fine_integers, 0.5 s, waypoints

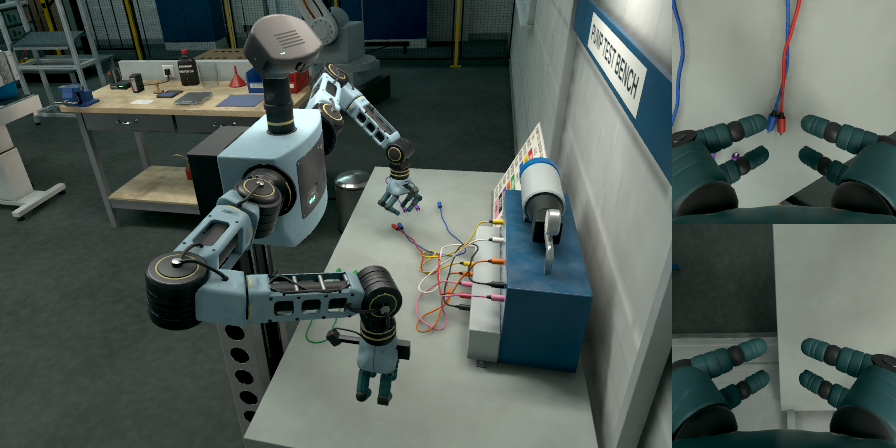R 344 -400 185, 0 0 -100, 1 100 0, 29, tips 19 -22 109, 19 23 109, -19 23 109, -19 -23 109. L 249 444 78, 1 -1 -100, -73 -68 0, 29, tips 19 22 109, 19 -23 109, -19 -23 109, -19 23 109. Base. Camera 483 -1048 917, -25 83 -50, 96 26 -6
34421,-39975,18467,156,31398,-13,2896,1856,-2249,10942,1857,2268,10905,-1857,2271,10890,-1857,-2268,10932,24887,44442,7779,28728,-12470,160,2860,1858,2216,10854,1857,-2264,10911,-1857,-2285,10919,-1857,2266,10914,0,0,0

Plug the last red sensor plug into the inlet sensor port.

34471,-40032,18421,138,31521,56,2933,1857,-2228,10866,1857,2284,10916,-1857,2290,10910,-1857,-2260,10942,24536,45460,4830,28974,-12054,149,2887,1858,2215,10860,1857,-2346,10902,-1857,-2274,10923,-1857,2247,10903,-32,3,5
